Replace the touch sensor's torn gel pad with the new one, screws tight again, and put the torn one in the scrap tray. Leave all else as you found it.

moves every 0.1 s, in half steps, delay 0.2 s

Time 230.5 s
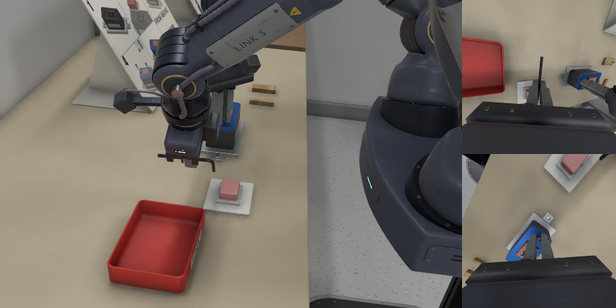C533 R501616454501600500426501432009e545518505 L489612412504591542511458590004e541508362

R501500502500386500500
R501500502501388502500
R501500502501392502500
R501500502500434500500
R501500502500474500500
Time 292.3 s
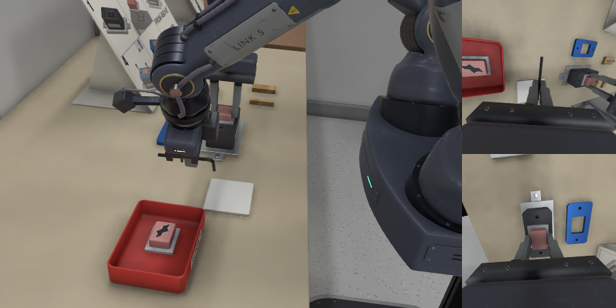C533 R502617464500600500401500514032e551513507 L489611412505591542512458590004e541508362

R502506499
hold
R501504502
hold
hold
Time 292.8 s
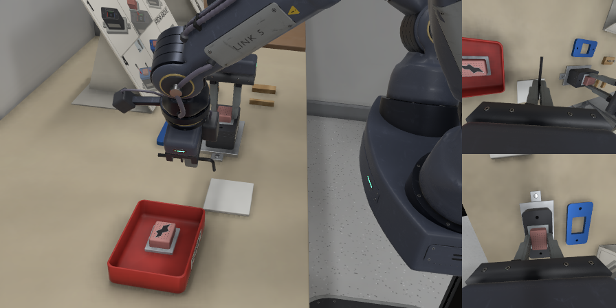C533 R502618464500600500401500514032e550513506 L489612412505591542512458590004e541508362

R501502502500500500512
hold
hold
R503502501
hold
hold
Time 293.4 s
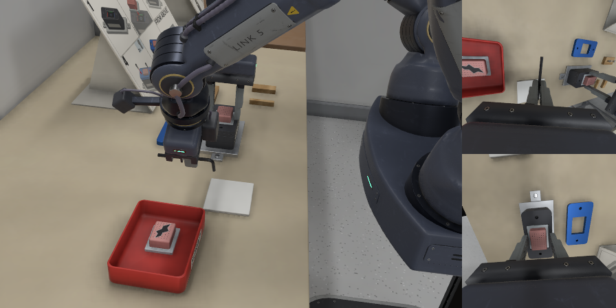C533 R502618464500600500401500514044e550513506 L489612412505591542512458590004e541508362

hold
hold
R503486501500500500503
R500472500500500500507
R489460502500498500500
R474458504499498498515
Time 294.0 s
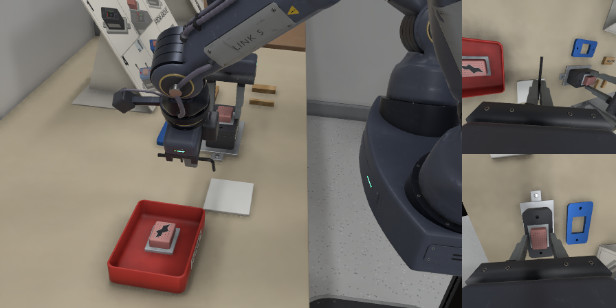C533 R503617464500600500401500514044e551513506 L489612412505591542512458590004e541508362

R451474508
R429490509500500500508e464536498
R418500511
R420506510500500500503
R434528506
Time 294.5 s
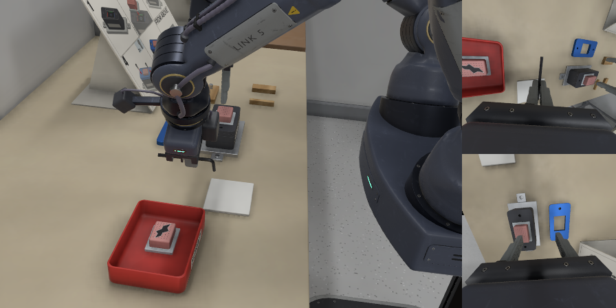C533 R490610466501600500401501513067e548515507 L489612412505591542512458590004e541508362

R455552503
R479562501
R493560500
R500544500
R501530502
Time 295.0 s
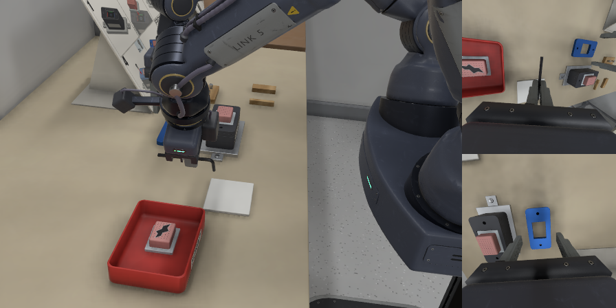C533 R477621467501600500401501513070e538527503 L489612412505591542512458590004e541508362

R501514502
hold
hold
R503502501
R504506500501500502497
R504510500
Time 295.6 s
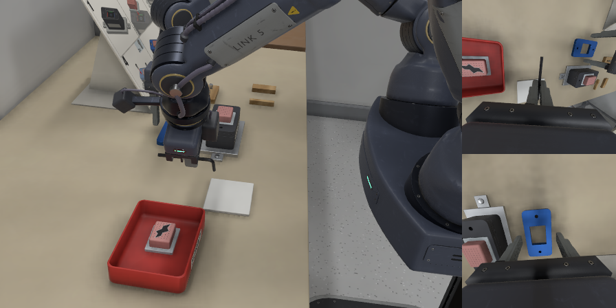C533 R477627467501600500401501513070e536530503 L489612412505591542512458590004e541508362

R503512498
R503512498
R502508499499500503500
hold
R503500501
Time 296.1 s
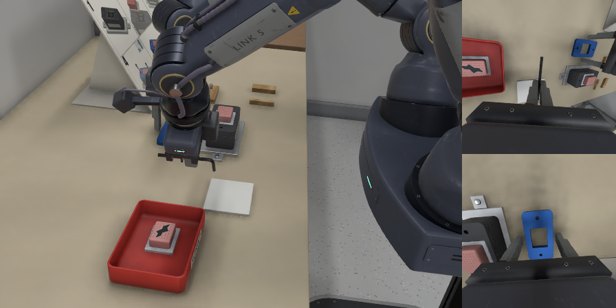C533 R477630467500600500401500513067e535531503 L489612412505591542512458590004e541508362

hold
R503498501500500500493
hold
R503498501500500500493
hold
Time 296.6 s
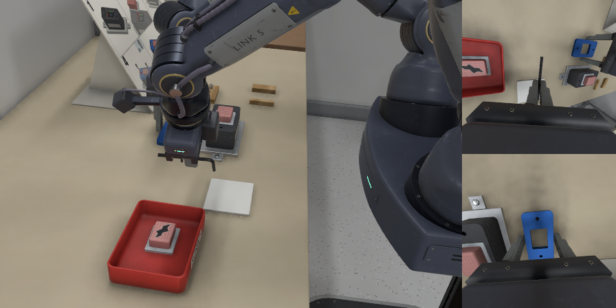C533 R477630467499600500401499513060e535531503 L489612412505591542512458590004e541508362

hold
hold
R503500501500500500493
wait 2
R503492501
R503484501
R500470500
R500456500
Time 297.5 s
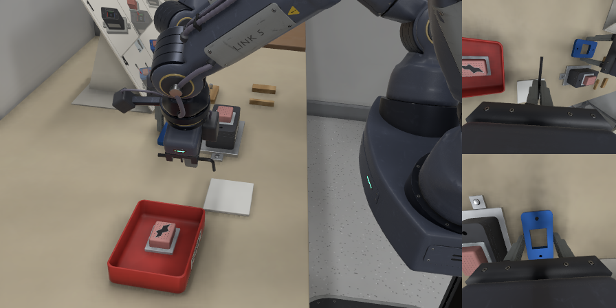C533 R477630467499600500401499513058e535531503 L489612412505591542512458590004e541508362

R502438499
R506426499
R513424499
R525434499
R545458494
